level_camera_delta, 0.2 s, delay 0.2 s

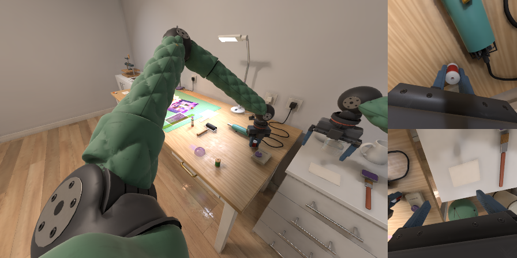R 520 367 390, 0 100 0, 66 0 -75, 110. L 349 504 579, 0 100 0, 100 0 -6, 27. Camera 523, 0 56 83, 100 1 0

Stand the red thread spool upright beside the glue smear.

R500500500 L499492500500500500490
